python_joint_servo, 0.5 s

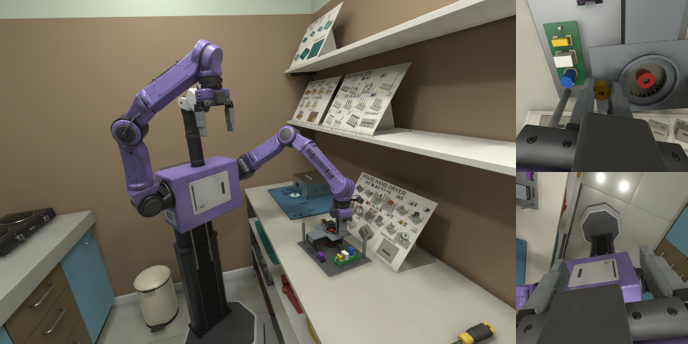R joints 169 8 52 61 58 -164 118, 350 -74 598, 1 0 -100, 0 -100 0, 94. L joints 133 26 10 84 -15 -62 -104, 562 341 108, -1 0 -100, -77 63 0, 22. Torso joints 786. Base. Camera 975 -497 682, -70 65 -30, 70 71 -8
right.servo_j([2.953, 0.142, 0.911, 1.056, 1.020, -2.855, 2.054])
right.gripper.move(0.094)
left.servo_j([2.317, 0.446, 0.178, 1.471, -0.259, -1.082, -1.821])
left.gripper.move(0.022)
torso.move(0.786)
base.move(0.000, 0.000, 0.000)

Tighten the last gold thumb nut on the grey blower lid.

right.servo_j([2.954, 0.144, 0.912, 1.058, 1.019, -2.854, 2.054])
left.servo_j([2.338, 0.316, 0.041, 1.477, -0.053, -1.015, -1.276])
left.gripper.move(0.037)
